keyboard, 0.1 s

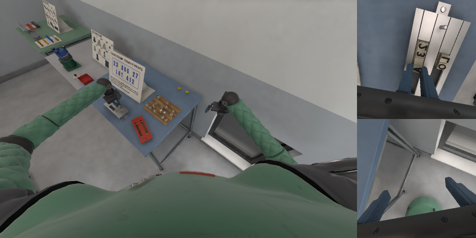R 256 692 482, -11 96 27, 99 13 -8, 110. L -487 756 600, 0 100 0, -65 0 -76, 15. Base. Camera 799, 0 85 53, 100 0 0

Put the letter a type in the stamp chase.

L> f1 x6
